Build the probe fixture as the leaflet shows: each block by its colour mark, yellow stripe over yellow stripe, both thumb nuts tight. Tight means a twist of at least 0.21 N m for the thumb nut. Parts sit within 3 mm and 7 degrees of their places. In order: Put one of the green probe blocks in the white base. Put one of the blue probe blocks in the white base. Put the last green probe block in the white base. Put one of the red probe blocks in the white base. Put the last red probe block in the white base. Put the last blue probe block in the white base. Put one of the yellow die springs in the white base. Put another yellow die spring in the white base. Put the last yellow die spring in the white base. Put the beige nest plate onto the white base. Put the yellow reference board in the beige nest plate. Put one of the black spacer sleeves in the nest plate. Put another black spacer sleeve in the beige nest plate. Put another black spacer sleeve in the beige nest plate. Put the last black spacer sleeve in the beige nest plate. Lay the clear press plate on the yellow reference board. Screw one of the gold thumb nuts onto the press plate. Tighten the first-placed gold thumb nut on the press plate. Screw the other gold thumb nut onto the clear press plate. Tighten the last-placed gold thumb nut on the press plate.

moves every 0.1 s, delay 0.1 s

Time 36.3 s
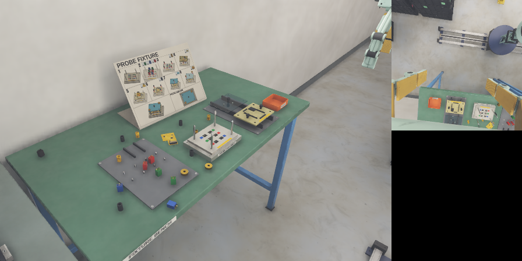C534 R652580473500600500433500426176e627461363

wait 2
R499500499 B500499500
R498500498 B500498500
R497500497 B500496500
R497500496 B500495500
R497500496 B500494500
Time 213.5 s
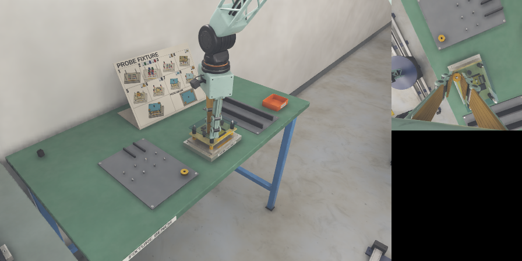C534 R521645464500600500476500597025e572476399

R499500500500540501500
R499500500500540501500
R499500500500540501500
R499500500500534501500
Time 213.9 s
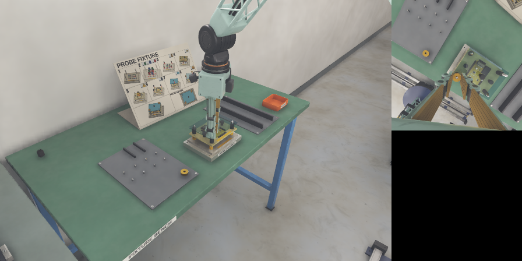C534 R521645464500600500537500593025e572476399

R499500500500525501500
R499500500500515501500
hold
R499500500500501500500
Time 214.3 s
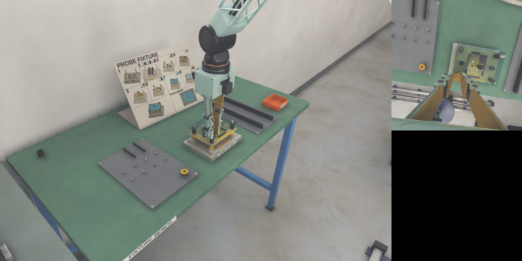C534 R521645464500600500565500576025e572476399

hold
hold
R499500500500499500515
R499500500500499500510
hold
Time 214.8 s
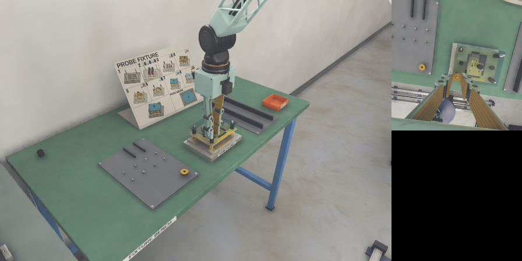C534 R521645464500600500565500576025e572476399

hold
hold
R500500500500489500500
R500500500500473500500
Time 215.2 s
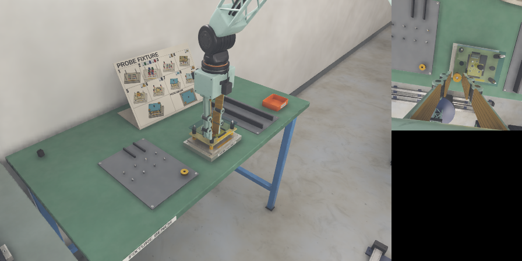C534 R521645464500600500565500576035e571476399

R500500500500462500500
R500500500500460500500
R500500500500460500500
R500500500500460500500
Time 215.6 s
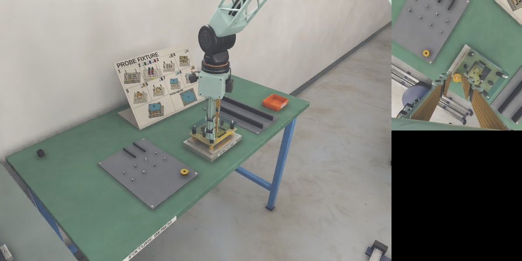C534 R521645464500600500521500598035e572476399

R500500500500460500500
R500500500500460500500
R500500500500460500500
R500500500500460500500
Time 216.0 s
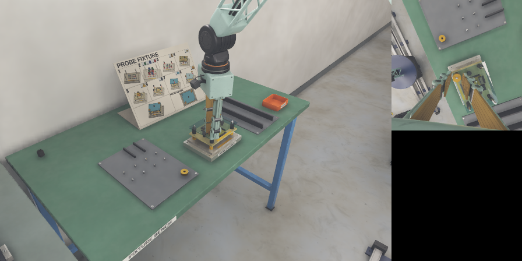C534 R521645464500600500460500592035e572476399

R500500500500459500500
R500500500500460500500
R500500500500460500500
R500500500500460500500
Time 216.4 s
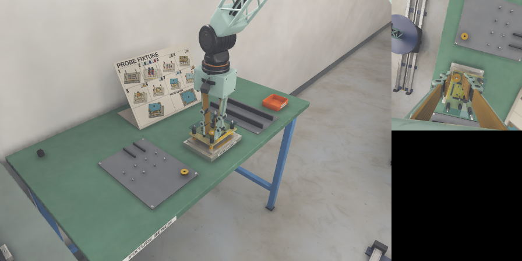C534 R521645464500600500414500551035e572476399

R500500500500460500500
R500500500500460500500
R500500500500460500500
R500500500500460499500
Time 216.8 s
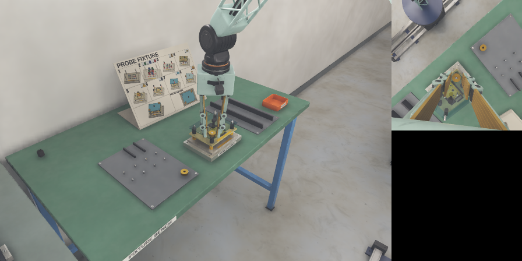C534 R521645464499600500400499492035e572476399

R500500500500460499500
R500501500500460500500
R500500500500460500500
R500500500500460500500
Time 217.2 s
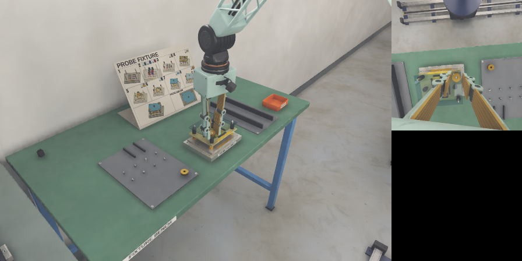C534 R521645464500600500423500436035e572476399

R500500500500460500500
R500500500500460500500
R500500500500461500500
R500500500500460500500
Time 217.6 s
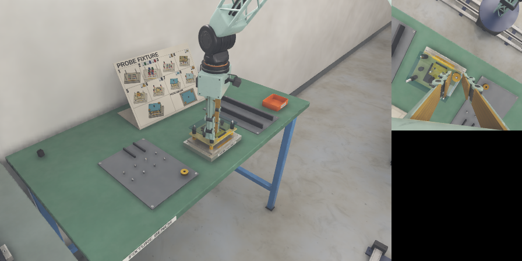C534 R521645464500600500474500403035e572476399

R500500500500460500500
R500500500500460500500
R500500500500460500500
R500500500500460500500
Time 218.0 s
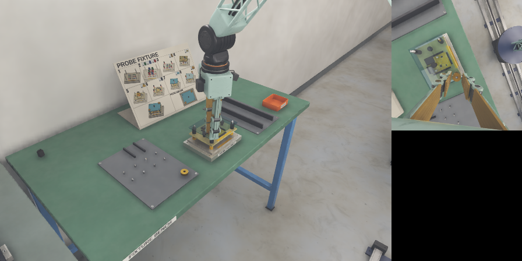C534 R521645464500600500534500406035e571476399

R500500500500460500500
R500500500500460500500
R500500500500460500500
R500500500500460501500
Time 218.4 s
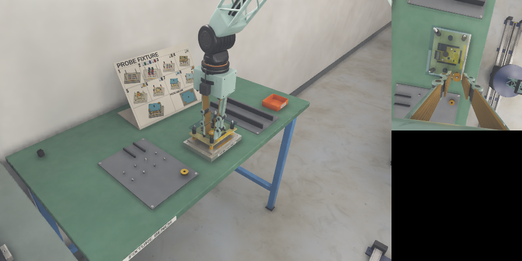C534 R521645464500600500582500443035e571476399

R500500500500461501500
R500500500500468500500
R500500500500477500475
R500500500500487500500
